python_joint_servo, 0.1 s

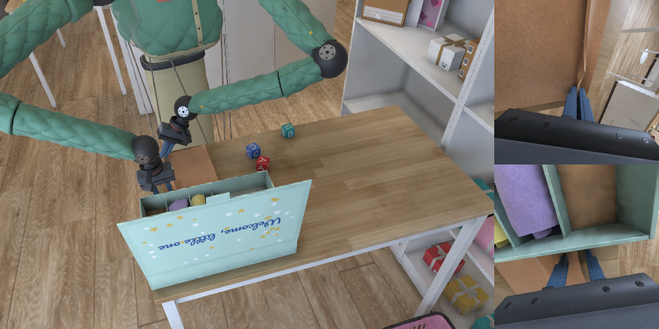R joints 72 58 -111 119 -117 58 78, 567 -259 16, 1 11 -99, -15 -98 -11, 32. L joints 69 14 -119 121 35 -44 120, 375 -208 22, -3 -55 -83, -12 -83 55, 3. Torso joints 836. Base. Camera 1492 -336 962, -67 28 -68, 42 91 -4
right.servo_j([1.265, 1.011, -1.935, 2.078, -2.034, 1.020, 1.354])
right.gripper.move(0.032)
left.servo_j([1.206, 0.250, -2.074, 2.106, 0.602, -0.775, 2.087])
left.gripper.move(0.003)
torso.move(0.836)
base.move(0.000, 0.000, 0.000)

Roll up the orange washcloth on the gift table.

right.servo_j([1.264, 1.009, -1.937, 2.078, -2.039, 1.025, 1.359])
left.servo_j([1.305, 0.158, -2.126, 2.076, 0.799, -0.812, 2.057])
left.gripper.move(0.006)
